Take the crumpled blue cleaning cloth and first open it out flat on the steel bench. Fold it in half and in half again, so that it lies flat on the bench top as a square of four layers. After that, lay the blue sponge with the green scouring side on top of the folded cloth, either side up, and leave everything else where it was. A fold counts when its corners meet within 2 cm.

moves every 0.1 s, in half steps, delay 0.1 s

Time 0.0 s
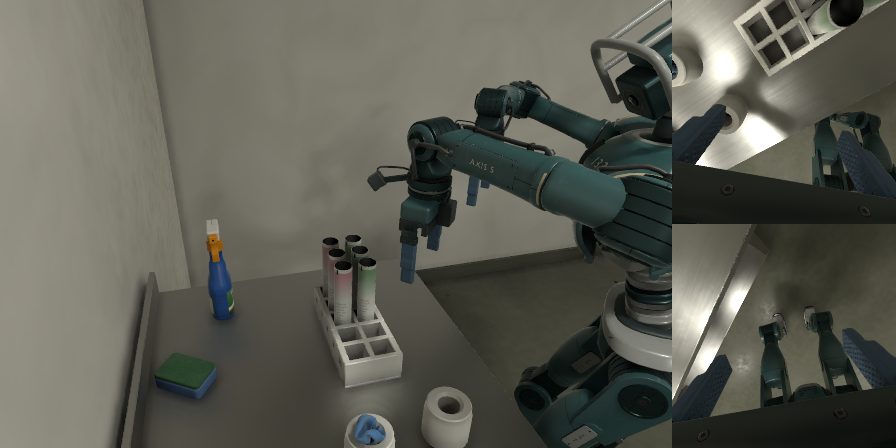C527 R584612511500600499550501586110e624568573 L537604424500600500550500587110e585555366

hold
R500494500 L500494500
R500480500e500482500 L500480500e500482500
R500464500e500464500 L500464500e500464500
R500456500e500456500 L500454500e500456500
R500454500e500456500 L500454500e500456500
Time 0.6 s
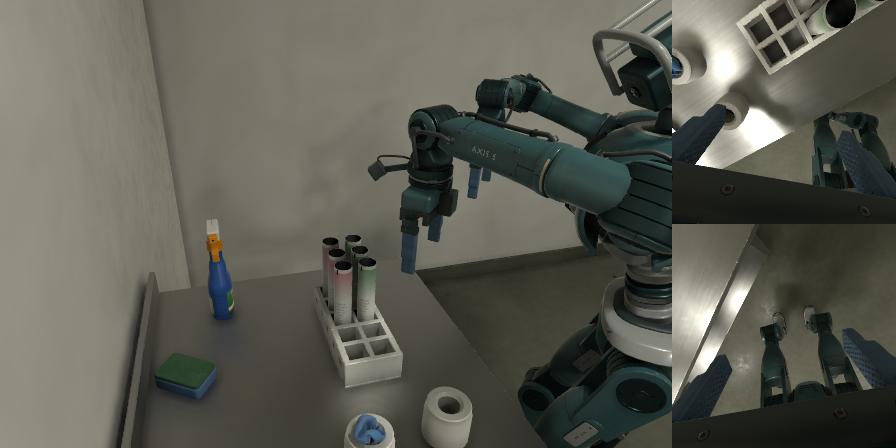C527 R584606511500600499550501586110e624564573 L537598424500600500550500587110e585550366

R500458500e500458500 L500458500e500458500
R500470500e499464502 L500470500e498464499
hold
hold
hold
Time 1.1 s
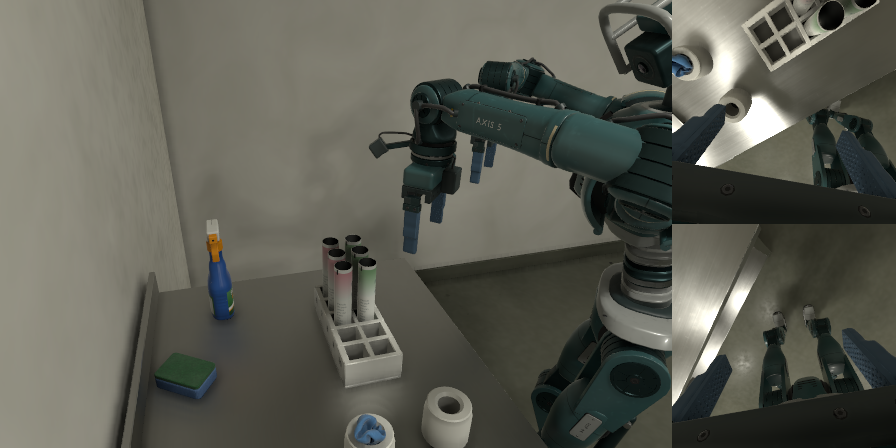C527 R585598511500600500550500586110e623554573 L537590424500600500550500587110e585541366

hold
hold
hold
L499500497
L498500495
L498502489e507504494
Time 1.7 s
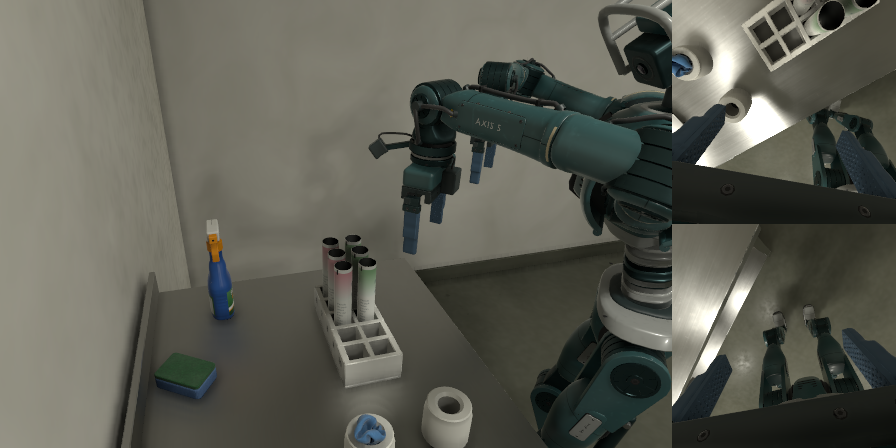C527 R584598511500600499550501586110e623555573 L537590424500600500550500587110e585541366

L496504483502500501500e510506491
L495506479e510514487
L495510474502502501500e511518483
L494514470504502501500e514522482
L493516469504504500500e514524482
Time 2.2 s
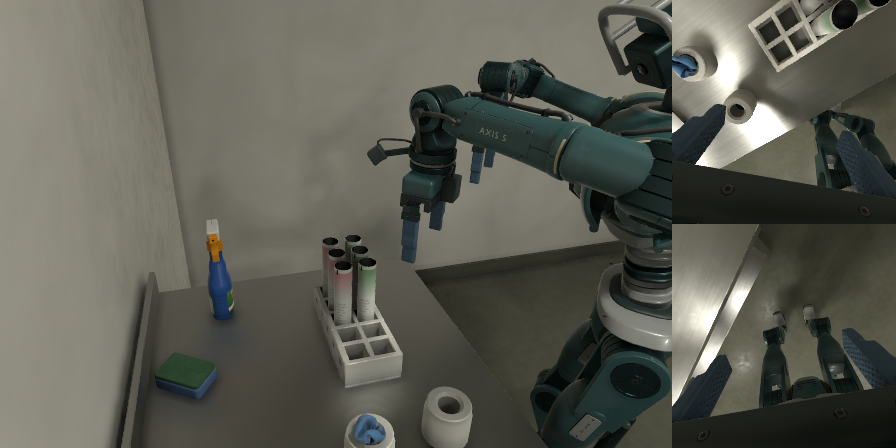C527 R584598511500600499550501586110e624555573 L536592419499600502550499586110e587544363

L493520469504506500500
L494524470504506500500
L496528473504508500500e509536482
L496530477503510499500e504540484
R500500500 L496534483503512497500e501542487
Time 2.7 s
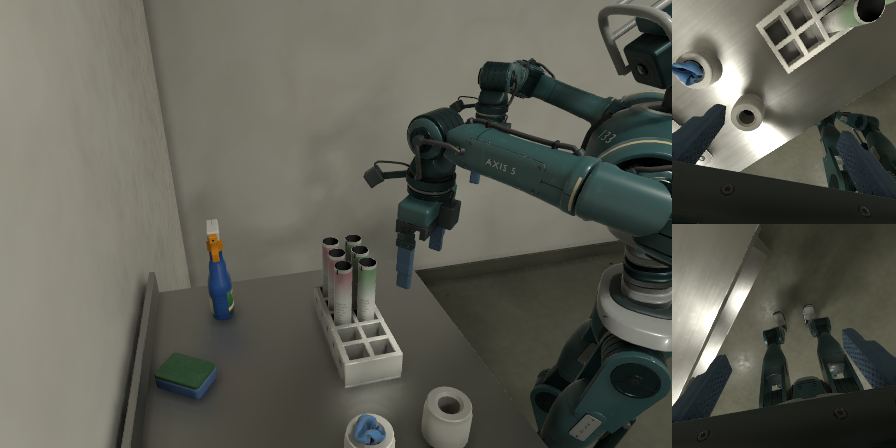C527 R584598511500600499550501586110e624555573 L534598411499600507555494583110e590553357

L494536489505516498500e497540492
L493536495504518500500e493542495
L493536502503520499500e488544498
L493536508503522499500e485542501
L490534513502524501500e481534505
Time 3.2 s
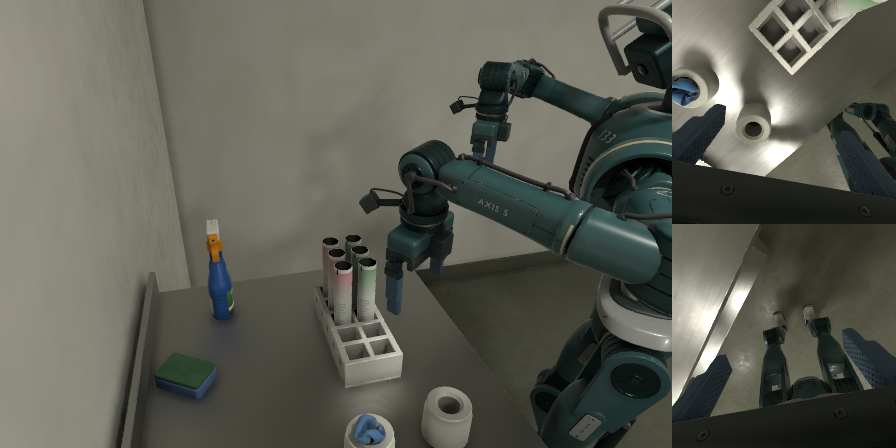C527 R584598511500600499550501586110e624555573 L533607408502599511567490573110e589564355

L491530518499524502500e477528508
L490526520497526501500e474524511
L490522520497526501500e473520513
L488518521497524503500
L488514521497524503500
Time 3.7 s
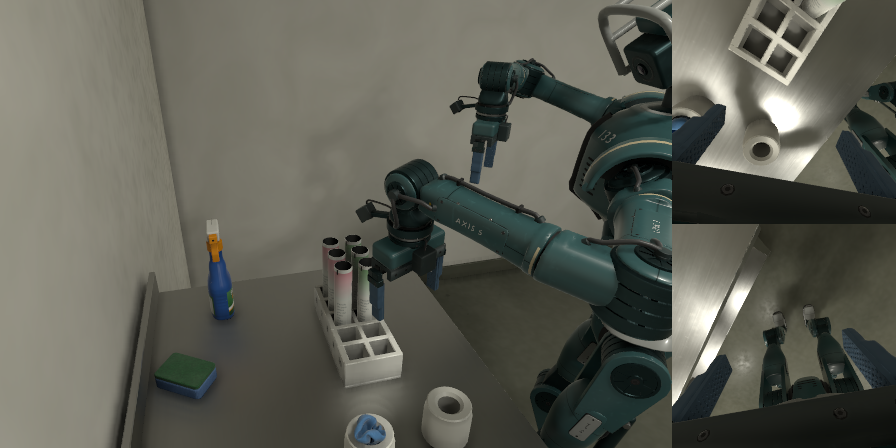C527 R584598511500600499550501586110e624555573 L530615413504599510583491555110e583572358

L488512519494524504500e477510515
L489508517494522504500e478508513
Re501500498 L490506515494520504500e482496512
L489502511494516504500e482494512
Re501500498 L489500511494516504500e485492511
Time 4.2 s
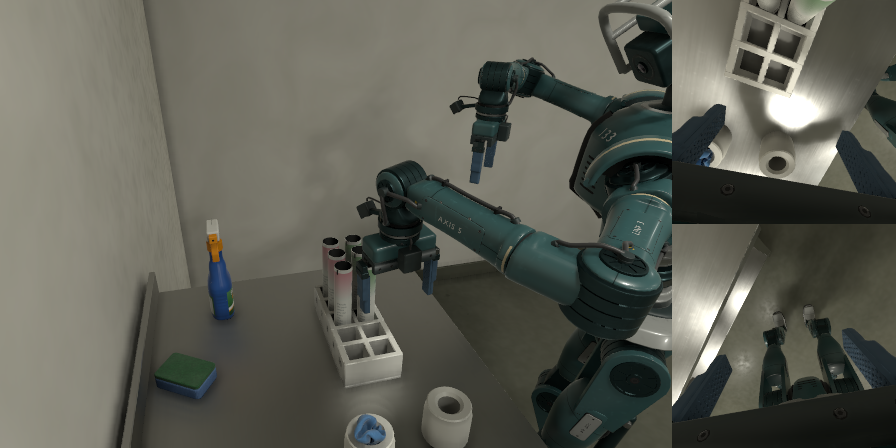C527 R584598511500600500550500586110e623554573 L527618418503600504593496537110e577575362

L493502508495512502500e488496508
L494498504497508503500e493498506
L497500503497506501500
hold
hold
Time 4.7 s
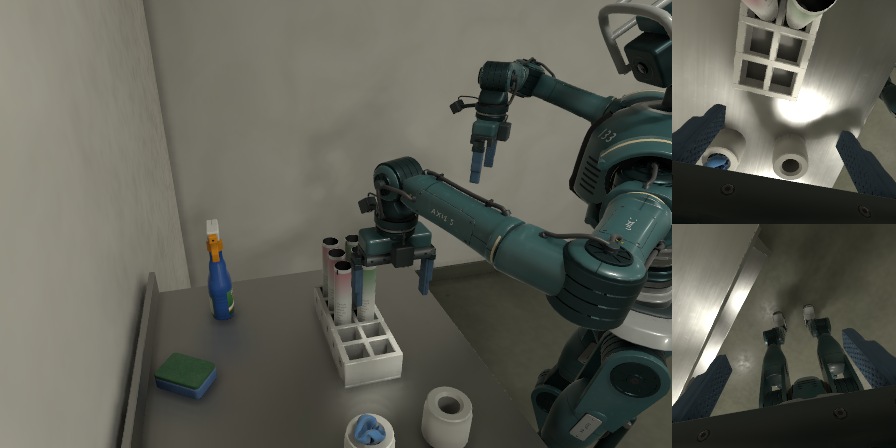C527 R584598511500600499550501586110e624554573 L525618420500600500596500527110e574573364

hold
L497526503500500500491
L495554507500500500478
L495574509
L493582508500500500479
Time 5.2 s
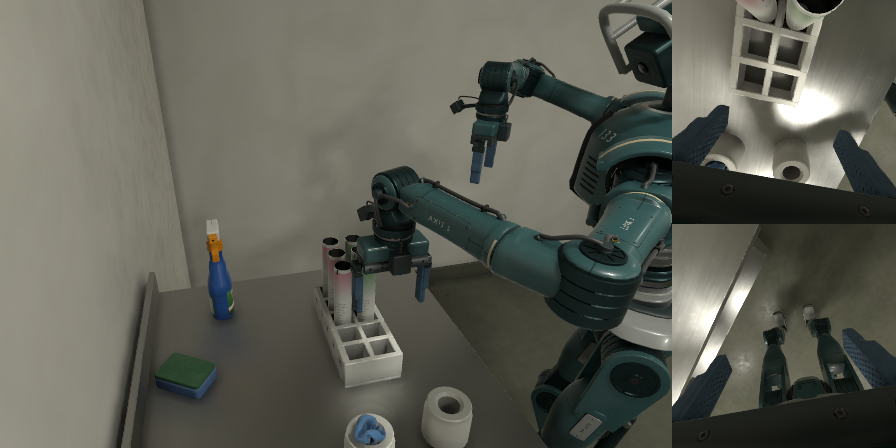C527 R585598511500600499550501586110e624554573 L524624421500600500596500527100e574574365

L493580508
L495570507
L499554504
L499542502e495500502
L499538502
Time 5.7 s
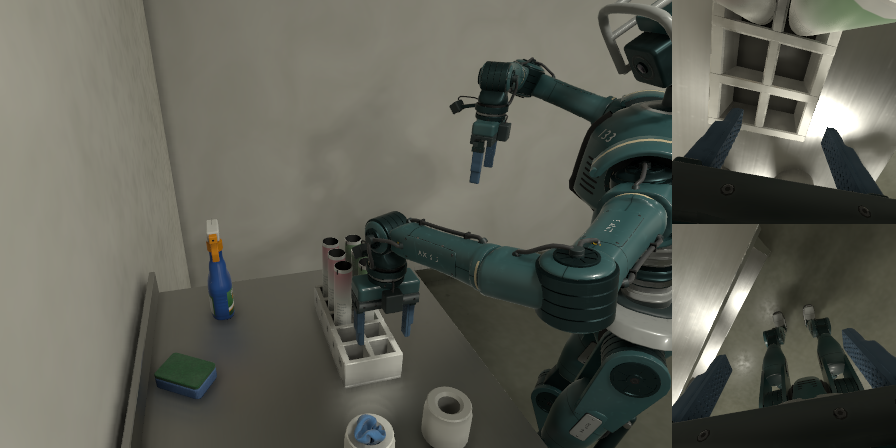C527 R584598511500600499550501586110e624554573 L522644423501600500596500527079e571578367

L499538502
L503538499
L501532498
L500520500502502501500
hold
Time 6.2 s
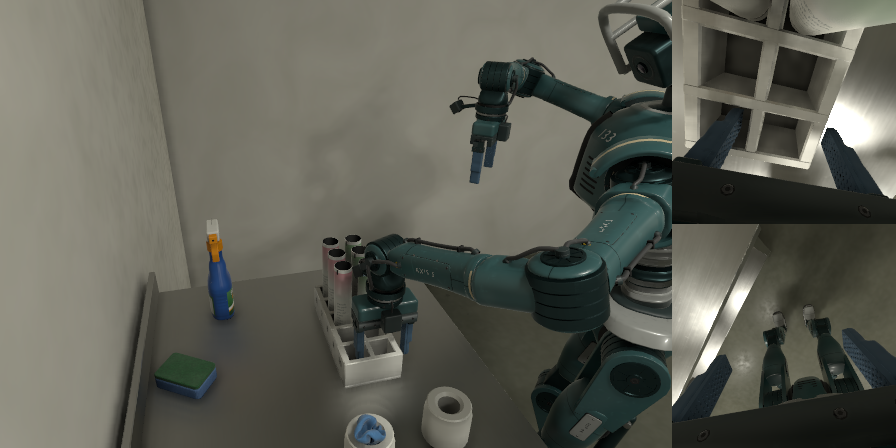C527 R584598511500600499550501586110e624554573 L522654423500600500596500527079e570579369

hold
L500498500500500500471
L500500500
L500500500
hold
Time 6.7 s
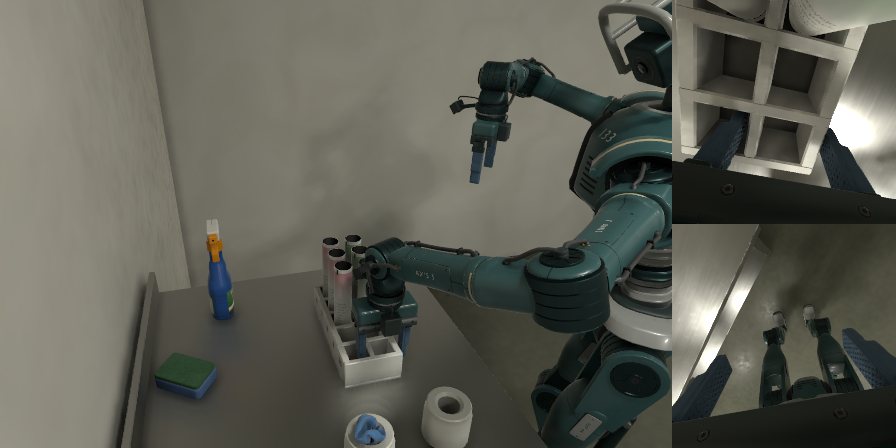C527 R584598511500600499550501586110e624554573 L522655423500600501597500526065e570579369

hold
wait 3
L496500499
L493500497
L493500497
hold
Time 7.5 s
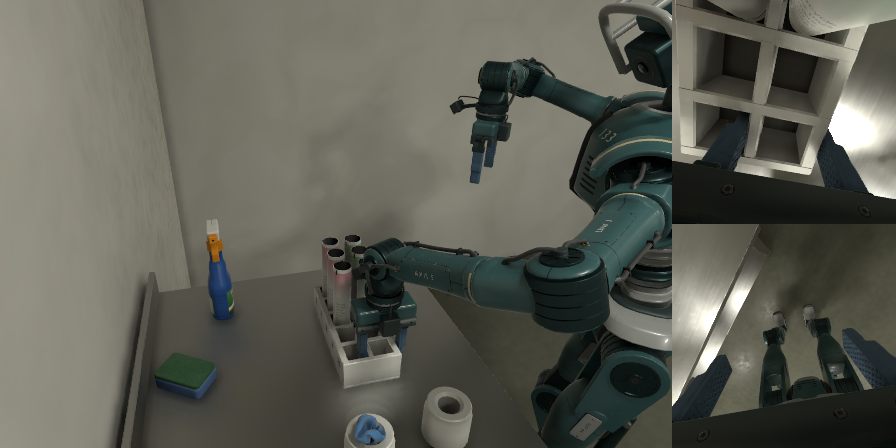C527 R585598511500600499550501586110e624554573 L521655423500600501597500525061e570579369

hold
L482500495
L467500491
L463500490
L465500491
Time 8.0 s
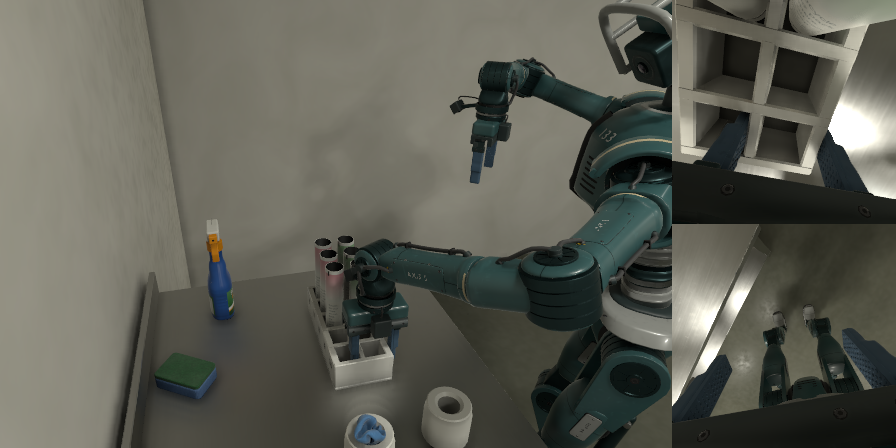C527 R584598511500600499550501586110e624554573 L517655422500600501597500525061e568579370

L465500491
L463500490
L463500490497498501500
L466500489
L464500488
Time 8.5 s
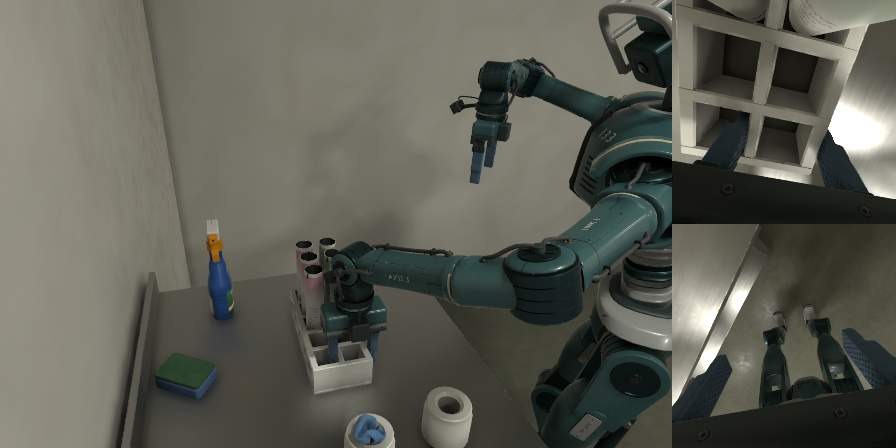C527 R584598511500600499550501586110e624554573 L507655419500600501597500525061e565580374

L464500488e481496521
L465500491
L463500490
L465500491
L466500489
